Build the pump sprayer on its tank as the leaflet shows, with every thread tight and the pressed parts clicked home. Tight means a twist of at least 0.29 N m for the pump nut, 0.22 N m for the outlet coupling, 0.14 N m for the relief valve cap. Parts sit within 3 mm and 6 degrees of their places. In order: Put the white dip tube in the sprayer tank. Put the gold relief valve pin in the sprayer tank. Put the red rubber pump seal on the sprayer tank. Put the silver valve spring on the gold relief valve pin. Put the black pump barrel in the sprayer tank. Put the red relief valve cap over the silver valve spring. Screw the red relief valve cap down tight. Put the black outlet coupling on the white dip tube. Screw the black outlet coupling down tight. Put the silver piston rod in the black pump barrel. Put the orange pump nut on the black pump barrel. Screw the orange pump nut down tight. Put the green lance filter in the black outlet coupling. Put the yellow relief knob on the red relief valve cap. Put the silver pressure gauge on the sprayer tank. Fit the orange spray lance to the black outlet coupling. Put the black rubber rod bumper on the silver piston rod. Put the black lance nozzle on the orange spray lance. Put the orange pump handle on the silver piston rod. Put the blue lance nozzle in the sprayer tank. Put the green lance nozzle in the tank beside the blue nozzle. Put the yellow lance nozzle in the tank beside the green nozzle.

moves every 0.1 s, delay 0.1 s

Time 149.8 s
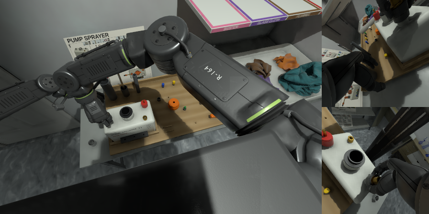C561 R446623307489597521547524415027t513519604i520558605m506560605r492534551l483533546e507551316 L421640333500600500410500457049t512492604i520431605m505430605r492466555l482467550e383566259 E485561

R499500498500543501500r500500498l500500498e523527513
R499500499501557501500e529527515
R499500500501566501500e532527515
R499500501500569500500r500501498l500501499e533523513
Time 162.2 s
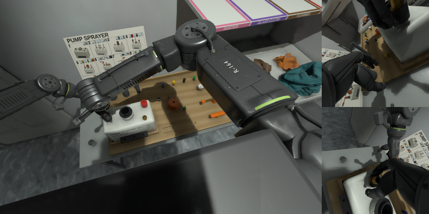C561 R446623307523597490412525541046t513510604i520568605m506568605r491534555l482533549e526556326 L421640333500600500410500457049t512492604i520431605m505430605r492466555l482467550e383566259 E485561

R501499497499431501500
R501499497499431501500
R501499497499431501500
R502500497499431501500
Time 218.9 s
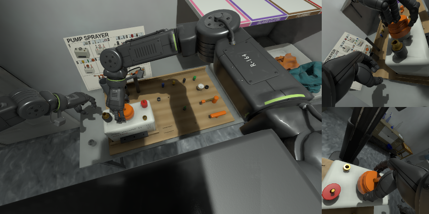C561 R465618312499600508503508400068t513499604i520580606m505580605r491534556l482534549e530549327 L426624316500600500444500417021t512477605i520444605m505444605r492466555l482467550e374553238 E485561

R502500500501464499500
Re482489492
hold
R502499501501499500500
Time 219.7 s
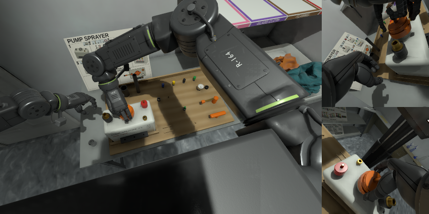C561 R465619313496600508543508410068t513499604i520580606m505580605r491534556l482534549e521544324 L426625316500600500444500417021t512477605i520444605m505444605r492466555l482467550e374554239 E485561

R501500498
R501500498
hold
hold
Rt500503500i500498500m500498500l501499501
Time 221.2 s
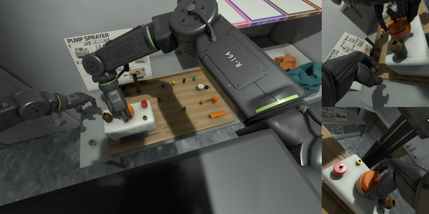C561 R465619312496600508543508410055t513504604i520571606m505572605r491534556l482533550e521544324 L426625316500600500444500417021t512477605i520444605m505444605r492466555l482467550e375554239 E485561

R501500499500512500500t500511500i500496500m500494500r500500498l500500499
R501500499501526500500t501517499i499493499m500491499l500500498
R501501499501544501500t501518498i499491499m500490498r500500497
R500501499501557501500l501500498e541505513
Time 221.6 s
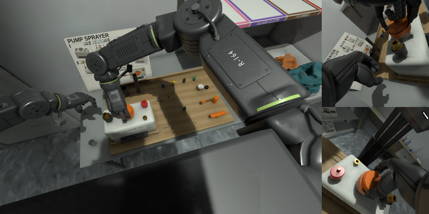C561 R465620312500600509509509401052t512506605i520570605m505572605r491534553l482533548e526544326 L426625316500600500444500417021t512477605i520444605m505444605r492466555l482467550e375554239 E485561

R500501500500565501500m500489499r500500498l501500498e548509513
R500501500500567500500r500500498
R500501500500568501500r500500498l500500498e535481504
R500502500500568501500e518458497
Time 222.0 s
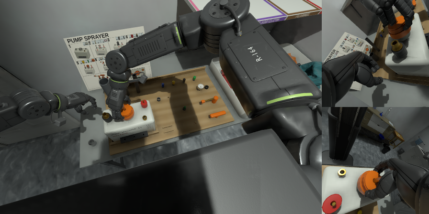C561 R464619312506600508442510419052t512506604i521570605m506572605r492533551l483533546e540543330 L425625316500600500443500418021t512477605i520444605m505444605r492466555l482467550e374554239 E485561

R500502499500568501500t502517499r500500498l500500498e486428482
R500501499500565500500
R502501500500549500500
R503500501500532500500t504520499i499495500m500492499r500501498l500501499
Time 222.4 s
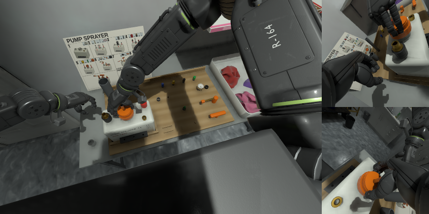C561 R464619312508600501402508481052t511505604i520568605m505571605r492533550l482533545e529516319 L425625316500600500444500417021t512477605i520444605m505444605r492466555l482467550e374554238 E485561

R502500501500519500500e473480478
R503500501501513499500e488493491
R504500501501509499500
Rt503518499m500490498r500501499l500501499
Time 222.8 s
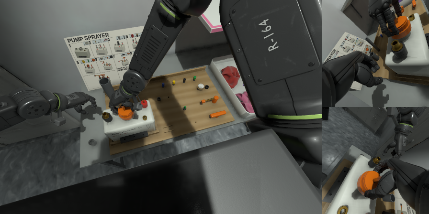C561 R464619313508600500400508501052t513507605i520570605m505572606r492534548l482534544e524511314 L426625316500600500444500417021t512477605i520444605m505444605r492466555l482467550e374554239 E485561

R502500500500502499500t501516498i499491499
hold
hold
hold
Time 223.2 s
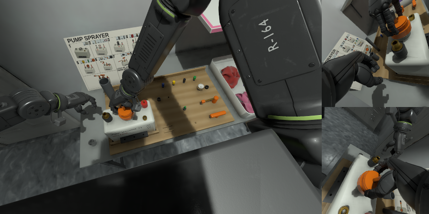C561 R465619313508600500400508503052t514506605i521570605m505572605r491536547l482535543e523510313 L426625316500600500444500417021t512477605i520444605m505444605r492466555l482467550e375554239 E485561

hold
Rr499501499
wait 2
Rt500511500i499495500m500493499
Rt500503500i500499500m500498500
Rt500499500i500501500m500501500
Rt500498500i500501500m500502500
Rt500498500i500502500m500502500
Rt500497500i500502500m500503500
Rt500494500i499508500m500508500r501499502l500500501
Ri499509500m500506500r500499503l501498503
Rt499497500i499506500m500503500r501497504l500499503
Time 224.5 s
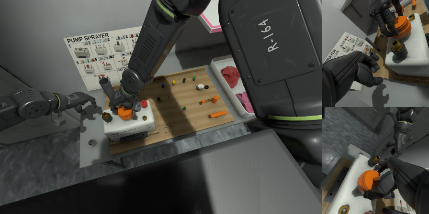C561 R465620313509600499400509503064t514501605i520577605m506578605r492535548l482535543e523510313 L426625316500600500444500417021t512477605i520444605m505444605r492466555l482467550e374554239 E485561

Ri500501500r500499505l501498504
R501499499500497500500l500499504
R501499498500487500500i500499500r500500502
R501499497500474500500r500500502l500500502
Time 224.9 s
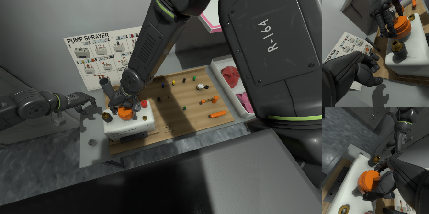C561 R465619313509600500400509500068t513499605i520580605m506580605r492534553l482533548e524511314 L426625316500600500444500417021t512477605i520444605m505444605r492466555l482467550e375554239 E485561

R502499497500460501500e545545538
R503499499500450501500r500500502e556570544
R505500504502445500500l500500501
R506501505502444500500
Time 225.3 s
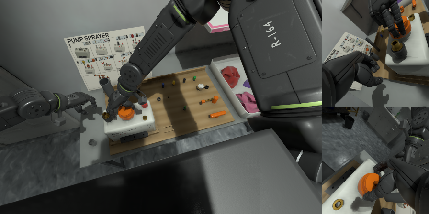C561 R464619311508600504412509453068t513499605i520580605m506580605r492533555l482533549e539530327 L426625316500600500444500417021t512477605i520444605m505444605r492466555l482467550e375554239 E485561

R504500501500443500500e502562511
R502500498499442500500e486547503
R501500498499442500500e471531497
R501501498500443500500e463512492
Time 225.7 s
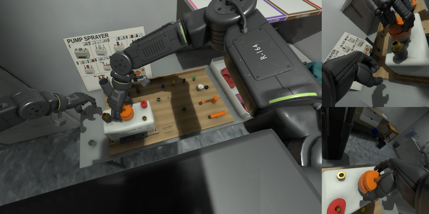C561 R465620312503600509463510408068t513499605i520580605m506580605r492533555l482533550e537548329 L425625316500600500444500417021t512477605i520444605m505444605r492466555l482467550e374554238 E485561

R502500498500448500500e462502490 Le501501502
R502500498500457500500e466494490
R502499498500473500500
hold
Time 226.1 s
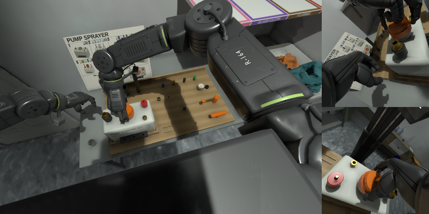C561 R466620312497600509521509403068t513499605i520580605m506580605r492533555l482533550e527546326 L426625316500600500444500417021t512477605i520444605m505444605r492466555l482467550e375554239 E485561

hold
hold
hold
R500499499t500503500i500496500m500496500
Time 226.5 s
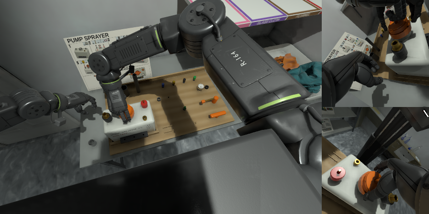C561 R466620312497600509527509404068t513499605i520580605m506580605r492533555l482533550e526546326 L426625316500600500443500417021t512477605i520444605m505444605r492466555l482467550e374554239 E485561

Rt500504500i500495500m500495500
R500498499i500495500m500495500
R500499499500502500500t500504500i500495500m500495500
R500499499500513500500t500504500i500495500m500495500
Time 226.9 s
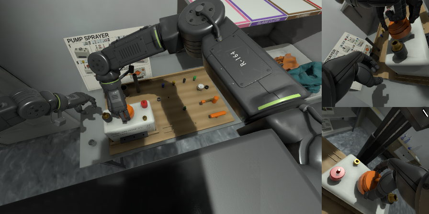C561 R465620312497600509527509404058t513503605i520574605m506574605r492533555l482533550e526546326 L426625316500600500444500417021t512477605i520444605m505444605r492466555l482467550e375554239 E485561

R500500500500527500500i500495500m500495500e514495504
R501500500500545500500t500501500i500495500m500501500e528498508
R501501500501558500500t500499500i500495500
R501501500500567500500t500503500i499498500m499498500e543495509
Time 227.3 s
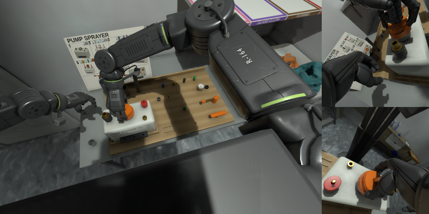C561 R465619312502600510482510402055t512504605i520571605m506574605r492533555l482533550e533544328 L426624316500600500444500417021t512477605i520444605m505444605r492466555l482467550e374554239 E485561

R501501501500569501500t501511500i499496500m499494500r500501498l501500498
R500501501500570501500t501517499i499492500m499490499r500500497
R500501501500567501500t501516499i499491500m500490499
R501501500500552501500i499490500m500489499r500500498l501500498
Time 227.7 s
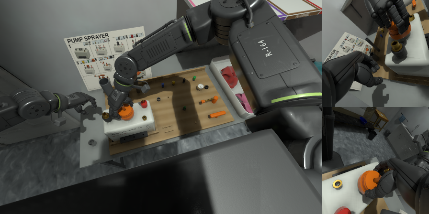C561 R464620313509599506415510448053t513507605i521571605m505574605r492534553l482533548e541534329 L425625316500600500443500417021t512477605i520444605m505444605r492466555l482467550e374554239 E485561

R501501500499534501500t500516498i499490499r500500498e471449479
R502501500500521500500r500500498l500500498
R502501500500516500500r500500498l500500498
R503501500501515499500
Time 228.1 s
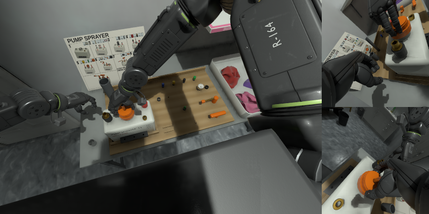C561 R465620312508600502402508480052t512506604i521569605m505573605r492533551l482533546e532518321 L426625316500600500444500417021t512477605i520444605m505444605r492466555l482467550e375554239 E485561

R502500500500515499500r500500498l500500498e469477476
R502500500500515499500e478485482
R502500500500514499500e488492490
R502500500501510499500t502517499r500501499l500501499
